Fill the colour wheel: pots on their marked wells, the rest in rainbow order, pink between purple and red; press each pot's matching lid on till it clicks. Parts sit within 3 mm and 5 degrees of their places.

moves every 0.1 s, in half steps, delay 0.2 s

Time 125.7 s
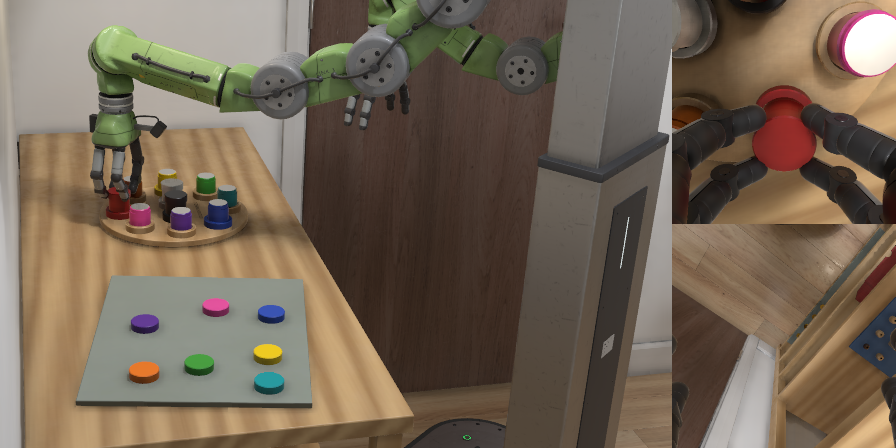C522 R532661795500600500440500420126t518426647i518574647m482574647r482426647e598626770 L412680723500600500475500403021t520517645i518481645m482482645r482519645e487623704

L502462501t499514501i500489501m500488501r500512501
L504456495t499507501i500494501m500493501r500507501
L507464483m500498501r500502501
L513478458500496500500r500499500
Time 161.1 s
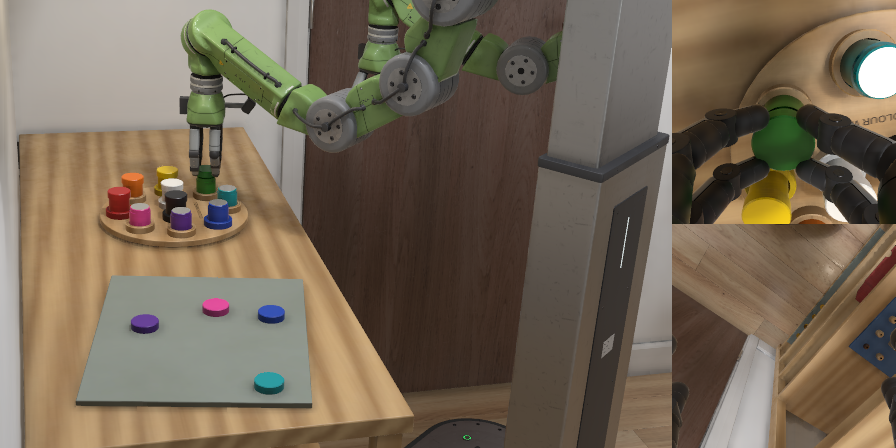C522 R532661795500600500440500420126t518426647i518574647m482574647r482426647e598626770 L448678750500600500502500400016t519515646i518483645m482483646r482516645e511639712

Li503531484m503531483r503470484e505462497
Li503531484m503531483r503470484
Li503531484m503531483r503470484
Li503531484m503531483r503470484
Li503531484m503531483r503470484
L502502501i503531484m503531484r503470484
L502512501i503531484m503531484r503470484
L500518500i503531484m503531484r503470484
L501522498i503531484m503531484r503470484
L501516498i503531484m503531484r503470484
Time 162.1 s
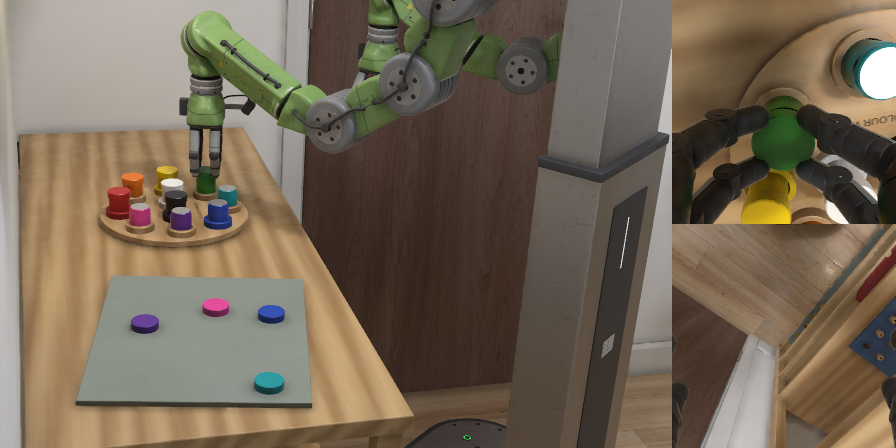C522 R532661795500600500440500420126t518426647i518574647m482574647r482426647e598626770 L448679750500600500502500400016t519515646i518483645m482483646r482516645e511640712

Li503531484m503531483r503469484
Li503531484m503531484r503469484
Li503531484m503531484r503469484
Li504531484m504531484r504469484
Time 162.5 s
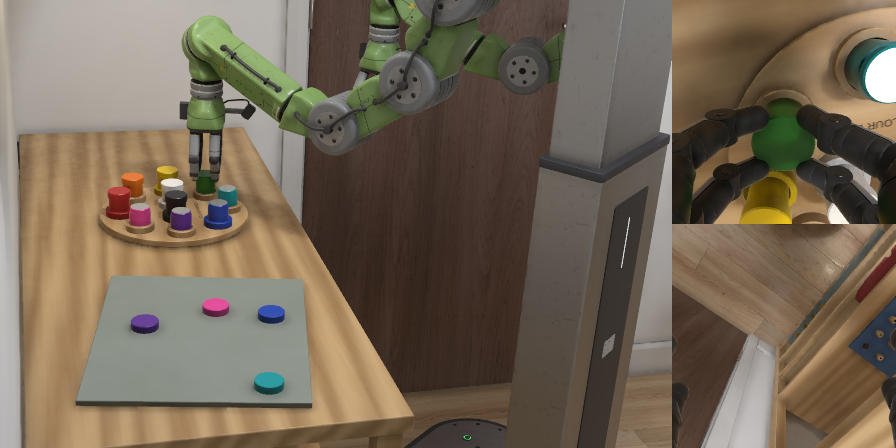C522 R532661795499600500440500420126t518426647i518574647m482574647r482426647e598626770 L448680750499600501502501400016t519515646i518483645m482483646r482516645e511640712

L501510498t499490496i502517493m502517493r502484493
L501502498t500501500i500501500m500501500r500499500
L501498498i500499500m500499500r500501500
Lt500501500i500498500m500498500r500501500
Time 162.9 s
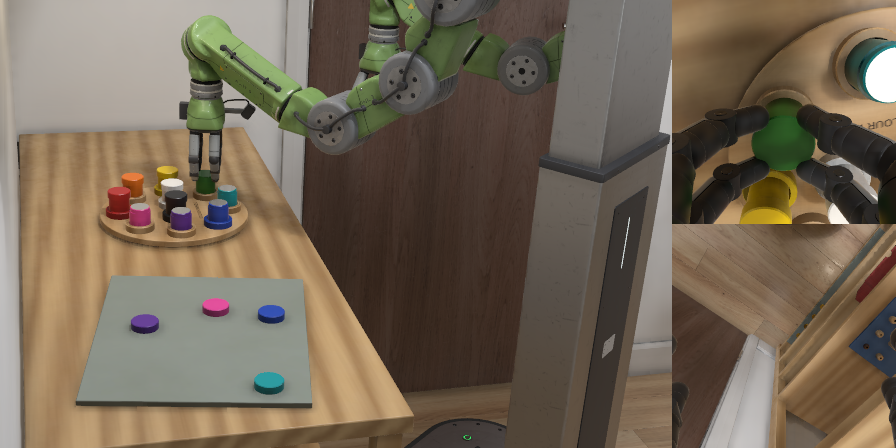C522 R532661795499600500440500420126t518426647i518574647m482574647r482426647e598626770 L448680750500600501502501400016t519515646i518483645m482483646r482516645e511640712

L503498499t499501500i500498500m500498500r500501500
Lt499502500i500498500m500497500r500502500
L503488499t499511500i500491500m500490500r500509500
L500470500t499515500i500488500m500487500r500513500
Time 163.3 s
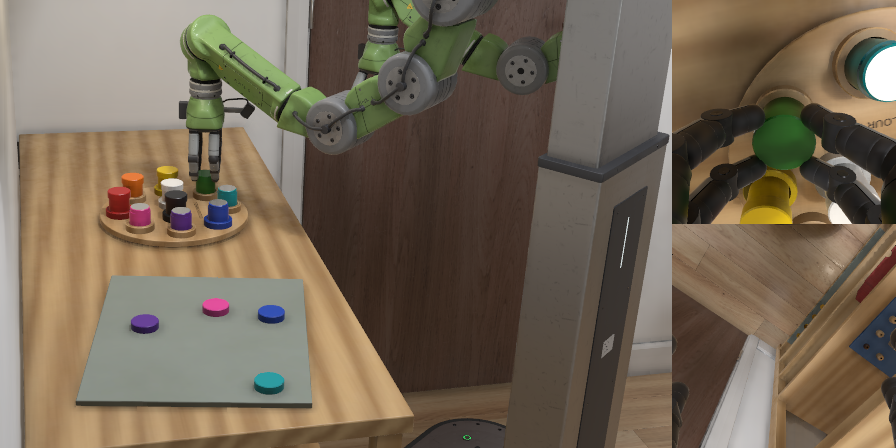C522 R532661795500600500440500420126t518426647i518574647m482574647r482426647e598626770 L448680751500600500502500400022t520518646i518480646m482481646r482519646e511640712

L499458497t499512500i500491500m500491500r500511500
L500460492t500504500i500497500m500497500r500504500
L504472472500496500500t500499500
L508488442500494500500
